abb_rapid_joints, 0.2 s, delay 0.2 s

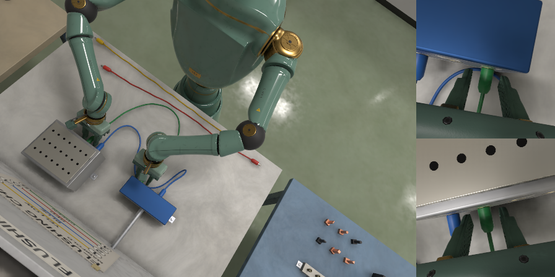R joints 88 24 -108 77 -134 65 -132, 614 -144 921, 42 1 -91, 0 -100 -1, 38. L joints 89 18 -109 75 -135 67 -128, 613 106 922, 44 1 -90, 0 -100 -1, 38. Torso joints 382. Base. Camera 721 237 1921, -37 -3 -93, -56 80 20
T_ROB_R: MoveAbsJ [88.0,24.2,-107.7,76.7,-133.7,64.8,-131.8], vmax, fine, tool0;
T_ROB_R: g_MoveTo 38.4;
T_ROB_L: MoveAbsJ [88.6,18.2,-109.2,74.5,-135.2,66.8,-128.1], vmax, fine, tool0;
T_ROB_L: g_MoveTo 38.4;
Set_torso [381.7];
Set_base [0.0,0.0,0.0];

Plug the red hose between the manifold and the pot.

T_ROB_R: MoveAbsJ [92.7,29.5,-109.0,89.7,-138.3,73.2,-120.6], vmax, fine, tool0;
T_ROB_L: MoveAbsJ [94.2,25.5,-111.0,91.2,-140.1,77.0,-114.3], vmax, fine, tool0;
